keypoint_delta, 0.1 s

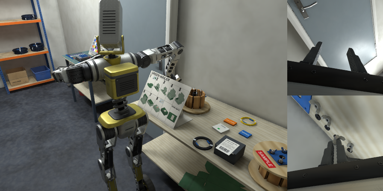R 317 762 1660, 64 68 34, -73 68 3, 9. L -228 415 1579, 44 0 90, -73 -57 36, 62. Base. Camera 1620, -1 46 89, 100 2 0

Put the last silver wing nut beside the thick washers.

R502500501498504496504496502 L500500500 B500500500
